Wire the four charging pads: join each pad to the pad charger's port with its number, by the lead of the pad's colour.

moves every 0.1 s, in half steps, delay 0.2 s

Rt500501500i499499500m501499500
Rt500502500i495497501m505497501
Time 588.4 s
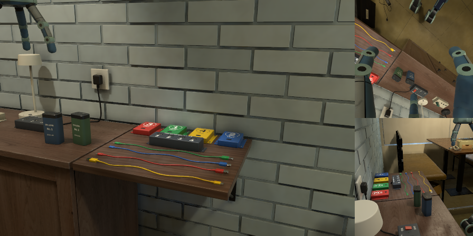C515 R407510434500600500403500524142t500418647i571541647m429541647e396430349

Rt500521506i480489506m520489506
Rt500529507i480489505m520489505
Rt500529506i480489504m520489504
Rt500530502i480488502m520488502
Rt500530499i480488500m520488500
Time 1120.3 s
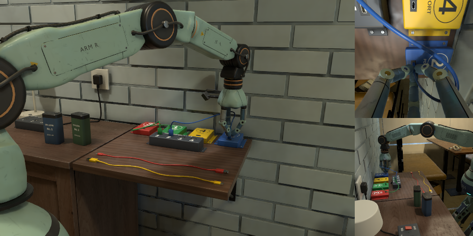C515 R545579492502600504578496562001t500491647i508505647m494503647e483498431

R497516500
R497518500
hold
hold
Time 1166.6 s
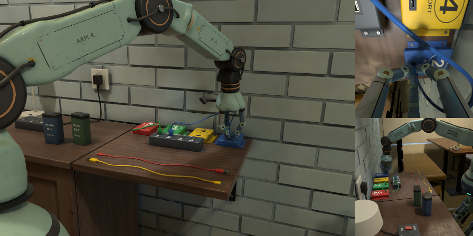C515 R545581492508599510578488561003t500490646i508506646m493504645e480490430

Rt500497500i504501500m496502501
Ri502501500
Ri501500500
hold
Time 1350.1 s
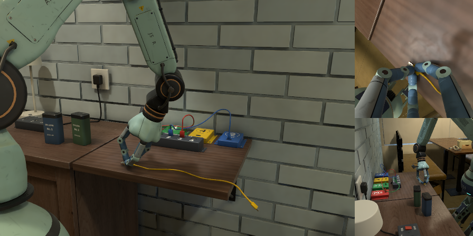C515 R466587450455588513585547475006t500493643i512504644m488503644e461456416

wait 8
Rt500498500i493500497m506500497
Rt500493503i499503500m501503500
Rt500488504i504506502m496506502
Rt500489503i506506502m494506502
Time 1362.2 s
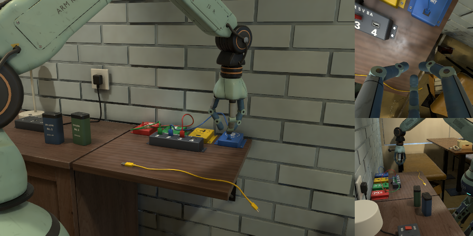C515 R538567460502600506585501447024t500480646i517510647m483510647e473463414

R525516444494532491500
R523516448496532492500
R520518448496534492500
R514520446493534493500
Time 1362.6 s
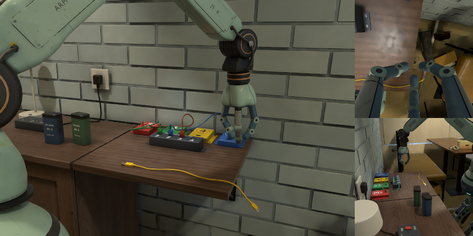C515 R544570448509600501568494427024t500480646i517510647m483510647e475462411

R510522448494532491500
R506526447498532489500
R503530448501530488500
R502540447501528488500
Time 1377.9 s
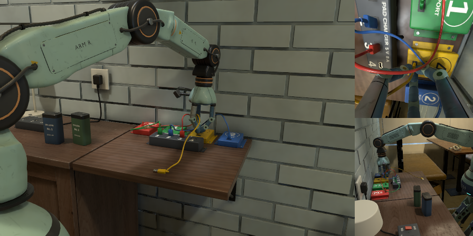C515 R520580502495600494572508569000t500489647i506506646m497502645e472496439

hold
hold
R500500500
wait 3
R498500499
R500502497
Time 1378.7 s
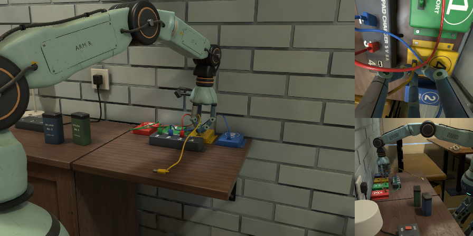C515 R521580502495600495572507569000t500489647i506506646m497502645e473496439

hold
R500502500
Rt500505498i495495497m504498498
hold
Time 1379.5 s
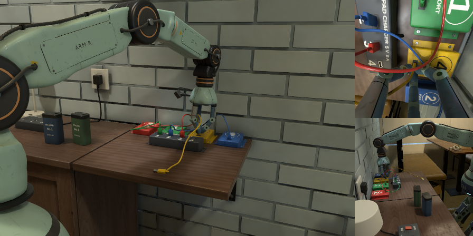C515 R521581502495600495572507569000t500489647i506506646m497501645e473496439

Rt500507497i494494496m505497497
Ri493494496m506497497
Ri493494495
hold
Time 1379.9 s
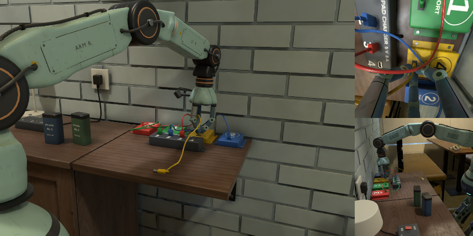C515 R521581502495600495572507569000t500490647i506506646m497501645e473496439

R499504502
R499506502
hold
hold
Rt500497500i502501500m497502502
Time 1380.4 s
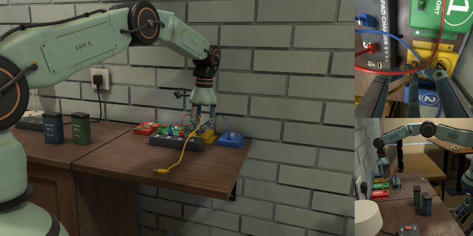C515 R521581502495600495572507569000t500490647i505506646m497501645e473496439

Rm496502502
Ri502501500m495503503
Rt500497500i502501500
Rt500498500i502501500m499500501
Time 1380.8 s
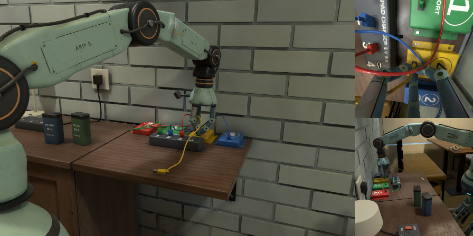C515 R521581502495600494572508569004t500487647i507507646m494503647e473497439

Rt500499500i502501500m501500500
Rt500501500i503501500
hold
hold
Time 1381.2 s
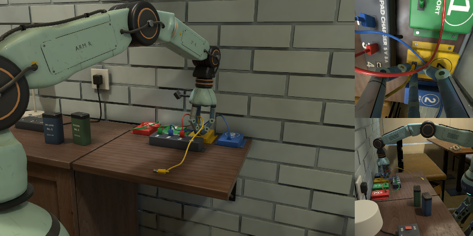C515 R521582502495600494572508569007t500485647i509508646m493504648e473497439

hold
hold
hold
hold
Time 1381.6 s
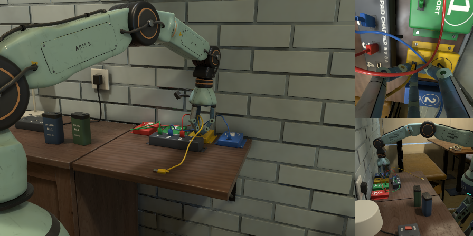C515 R521581502495600494572508569008t500486647i511508646m493504648e473497439

R500498500
R500496500
R499494502
R499492502
hold
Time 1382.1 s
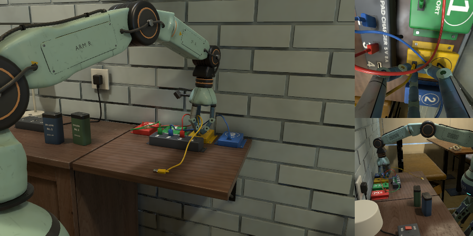C515 R521581503495600495572507569008t500486647i511508646m493504648e472496439

hold
hold
hold
R500496500
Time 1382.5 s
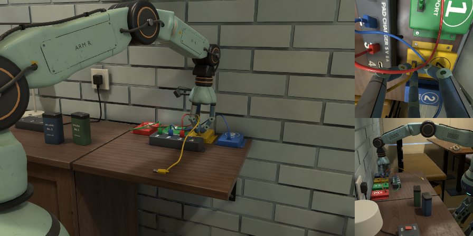C515 R520580503495600494572507569008t500486647i511508646m493504648e472496439

R500492500
R497492500
R497492500
hold
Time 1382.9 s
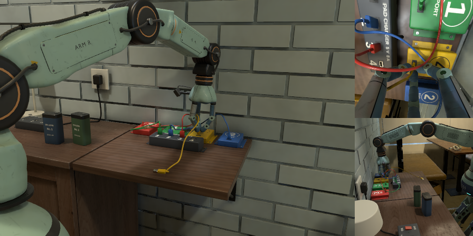C515 R520579503495600494572508569008t500486647i511508646m493504648e472495439

hold
Ri500499501
Ri501499501m499500500
Rt500502500
hold
Rt500502500
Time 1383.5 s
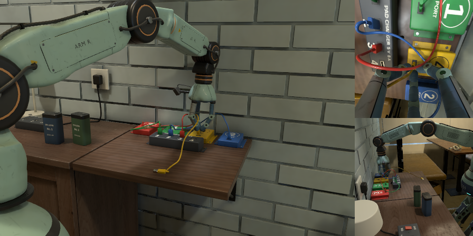C515 R520578503495600494572508569008t500486647i511507647m493504648e472495439

hold
hold
Rm500501500
hold
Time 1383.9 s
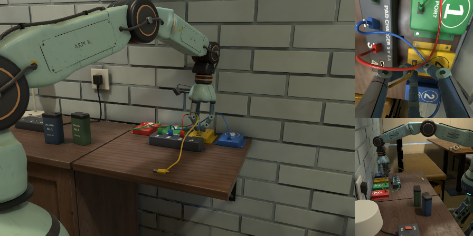C515 R520578503495600494572508569007t500488647i512507647m492504648e472495439

hold
Rm500500499
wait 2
R497498500
R496496502
R496496502
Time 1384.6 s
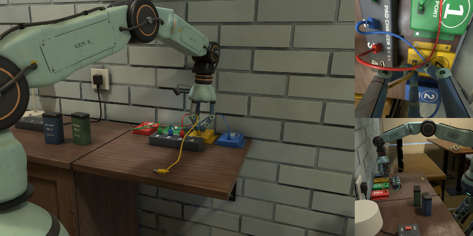C515 R520578503495600494572508569007t500488647i512507647m493504647e472495439

hold
hold
hold
R501502498t500506500i496497500m505497500
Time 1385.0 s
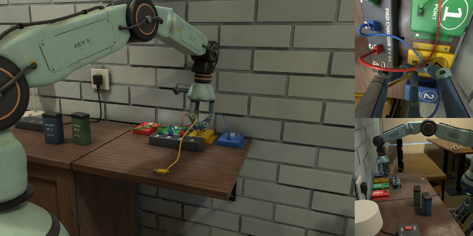C515 R519578503495600494572507569007t500488647i512507647m493504647e472494439

hold
R501502498t500506500i496497500m505497500
R501502498t500507499i495497500m500499499
Rt500508498i494497499
Rt500505498i493496498
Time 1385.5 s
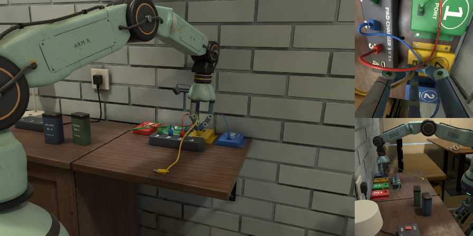C515 R520578503495600495572507569001t500492648i509506648m495503648e472494439

Rt500507496i493495496m508495496
Rt500509495i490493494m511493495
hold
hold
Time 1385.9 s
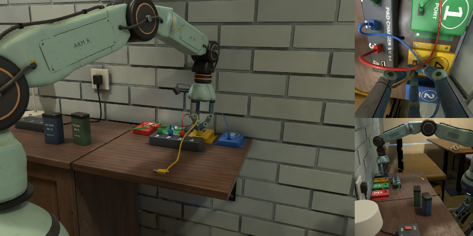C515 R520577503495600495572507569000t500493648i509505648m495503647e472494439

R503506500
R502508501
R500508500
hold
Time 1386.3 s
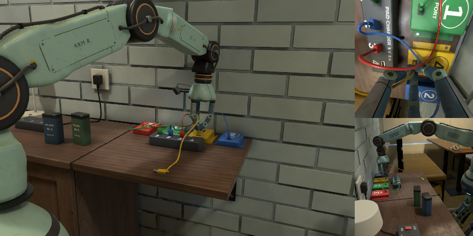C515 R520578503495600495572507569000t500493648i509505648m496502647e472495439

R501508498
hold
hold
hold
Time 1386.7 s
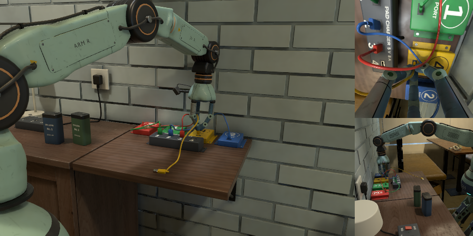C515 R520578503495600495572507569000t500493648i509505648m496502647e472494439

R500510500
hold
R500512497
R500512497
R500514497
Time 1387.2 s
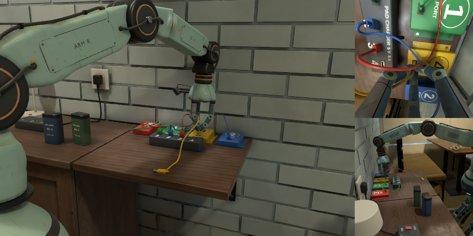C515 R520578503495600495572507569000t500493648i509505648m496502647e472494439

R500516500499500502500
hold
hold
Rm509495495
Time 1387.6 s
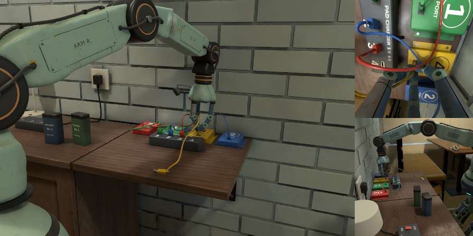C515 R520578502495600495572507569000t500493648i509505648m496502647e472495439

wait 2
R498514499
R498516499
R498518499
hold
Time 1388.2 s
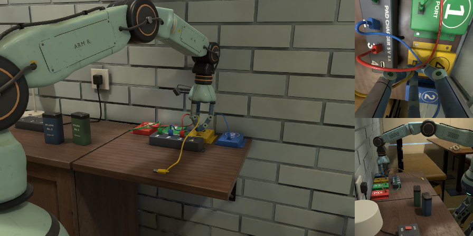C515 R520579502495600495572508569000t500493648i509505648m496502647e472495439

R498514499
hold
hold
R497516500
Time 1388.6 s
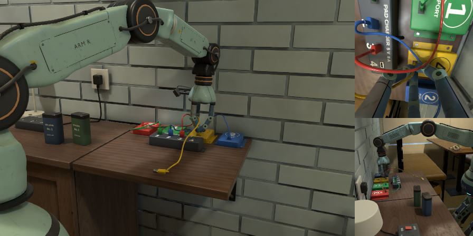C515 R520579502495600495572507569000t500493648i509505648m496502647e472495439

R498518499
R498518499
R500518500
hold
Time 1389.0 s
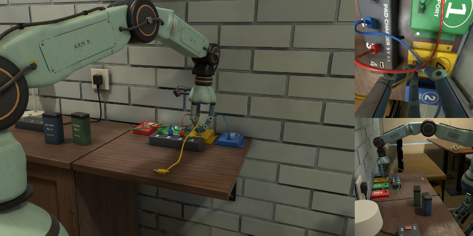C515 R520579502495600495572507569000t500493648i509505648m496502647e472495439

hold
R497516500
R497514500
R498510499
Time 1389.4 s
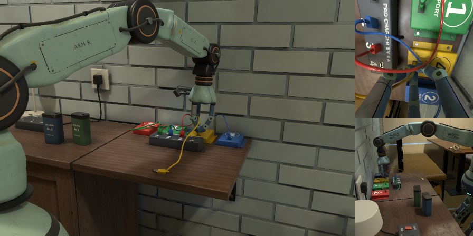C515 R520579502495600495572507569000t500493648i509505648m496502647e472495439

R498508499
R497506500
R497504500
R498500499
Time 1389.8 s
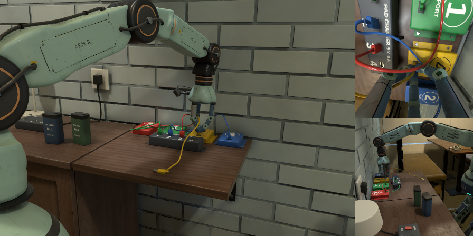C515 R520579502495600495572508569000t500493648i509505648m496502647e472495439

R498498499
hold
hold
Rt500510495i489494494m510494494
hold
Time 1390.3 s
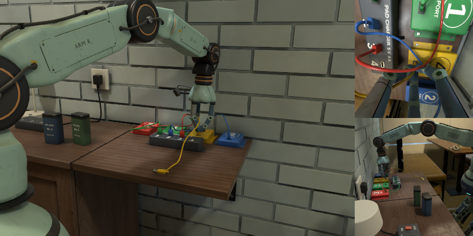C515 R520579502494600494572508569000t500493648i509505648m496503647e472495439

Rt500505496i493496495m504497496
Rt500494498i502501498m494503499
Rt500487499i508505499m487507500
Rt500487499i509506499m486507500
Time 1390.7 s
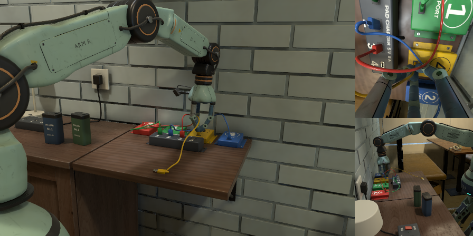C515 R520579502494600494572508569000t500492647i510505647m496503646e472495439

hold
Rt500497500i503502500
hold
hold
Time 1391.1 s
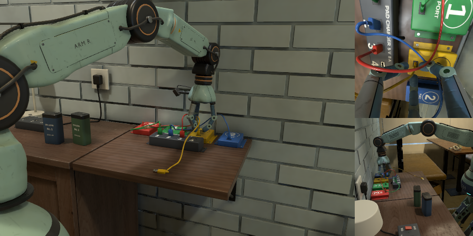C515 R520579502494600494572508569025t500479646i518510646m483510646e472495439

R500498500
R500494500
R500486500
R500478500
R500470500
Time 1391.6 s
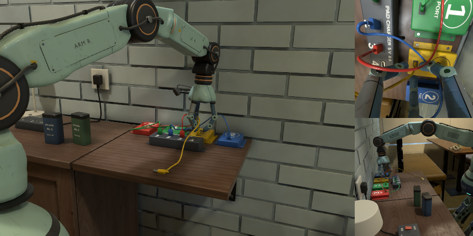C515 R520578502494600494572508569025t500479647i518510646m482510646e472494439

R500464500
R501456498
R502452494
R501450486
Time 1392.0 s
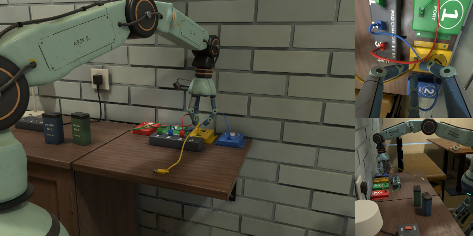C515 R520571502494600495572508569025t500479647i518510646m482510646e471491438

R500448480
R500452476
R500462473
R499472474
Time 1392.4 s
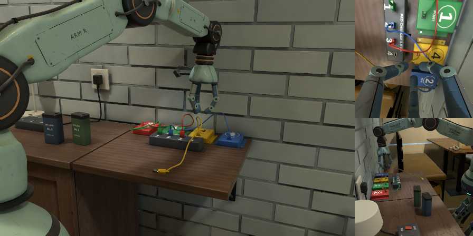C515 R520560499495600495572508569025t500479647i518510646m482510646e470482434

R497482480
R498492489
R500498497
hold
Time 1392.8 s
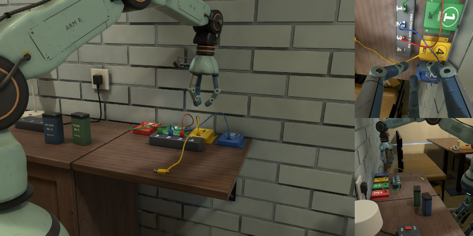C515 R520554494495600495572508569025t500479647i518510646m482510646e469476431

hold
R493502490500508503500
R484504474499516504500
R477508456500524507500
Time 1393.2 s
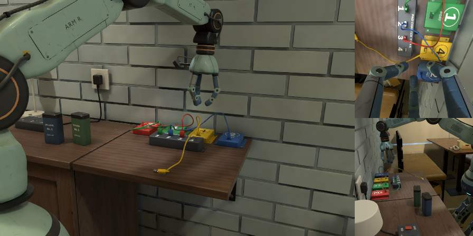C515 R519554493493600495573508568025t500479647i518510646m482510646e468475431

R471512444500530510500
R469514438502532511500
R469516438502532511500
R469520441500532510500
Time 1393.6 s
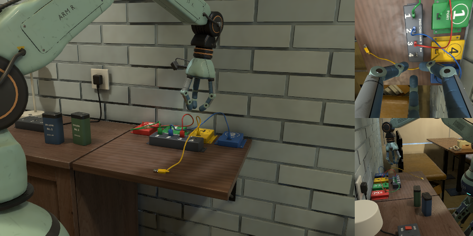C515 R513557482486599498585513551025t500479647i518510646m482510646e465465424

R468522442500532510500
R468522442498530513500
R469522443497526515500
R472526447495522514500
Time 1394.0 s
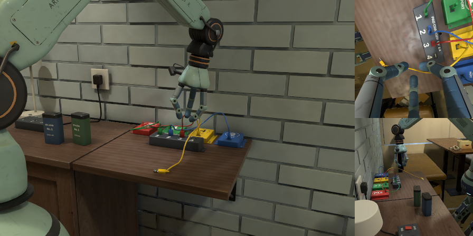C515 R505561469478598502593521529025t500479647i518510646m482510646e463457417

R472530447494520515500
R471534444494520515500
R472536443494522515500
R472538443492520514500
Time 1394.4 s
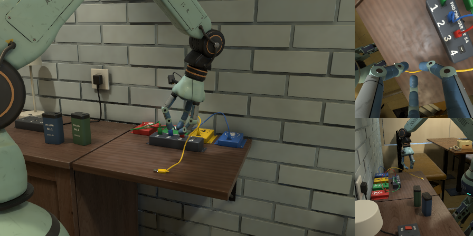C515 R498568457468595503594532512025t500479647i518510646m482510646e464455413

R472540443492520514500
R478538449495518514500
R481534459496516512500
R485530467496514509500
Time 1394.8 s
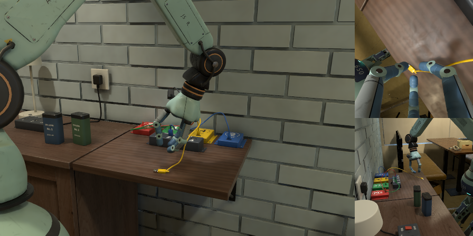C515 R492576445458591505591542496025t500479647i518510646m482510646e467456411

R489522477495508506500
R494512488498504503500
hold
hold
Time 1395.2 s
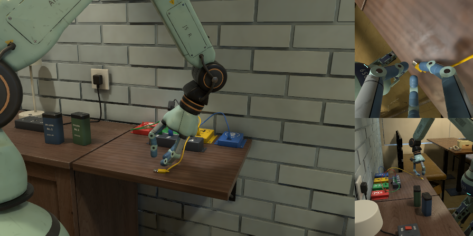C515 R490581439454589506588546489025t500479647i518510646m482510646e470458411

R500508500
R498516499
R498518499
R498516499
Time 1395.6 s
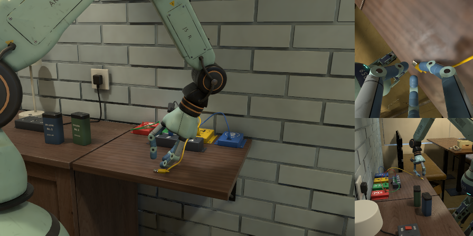C515 R489583439454589506588546489025t500479647i518510646m482510646e471459411

R498516499
R498516499500500503500
hold
hold
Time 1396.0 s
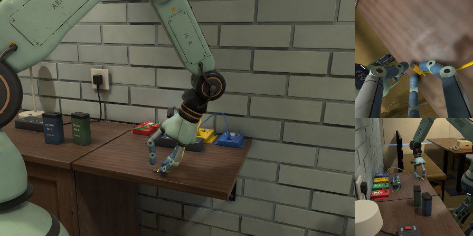C515 R489587439453588506587547489025t500479647i518510646m482510646e473461412

hold
hold
R500504497t500502499i498499499m502499499
R500508497t500507497i492495496m508496496
Rt500503499i497498499m503499499
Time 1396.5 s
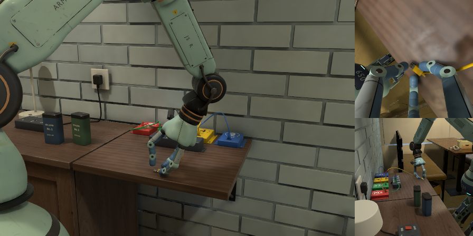C515 R489587439453588506587547489025t500480647i517510646m482510646e473461412

R500502500t500507497i492495496m508496496
Rt500510495i487493493m513493493
Rt500511495i485492492m515492492
Rt500504498i490497495m509496495
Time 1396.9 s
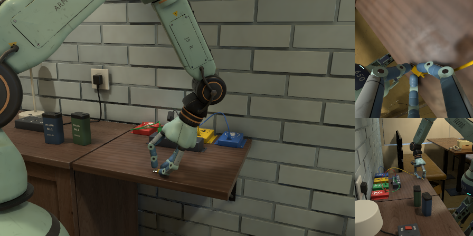C515 R489588438453588506587547489010t500488643i512505643m488506643e473462412

Rt500495503i496502499m504501499
Rt500495503i495503499m505501499
hold
Ri495501498m505500498
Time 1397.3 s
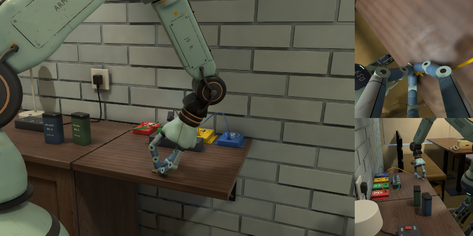C515 R489588438453588506587547489009t500489643i512503643m488504643e473462412

hold
hold
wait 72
R504492501500494497500
R512484501501488496500
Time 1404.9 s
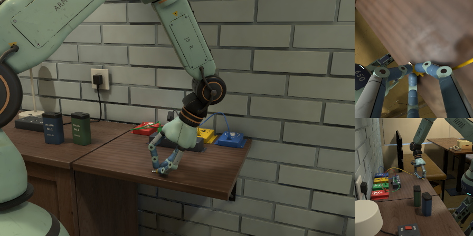C515 R489588438453588506587547489009t500488643i512503643m488504643e473462412

R522484501501480496500
R530488500502474494500
R534492497502470494500
R535492496502468494500
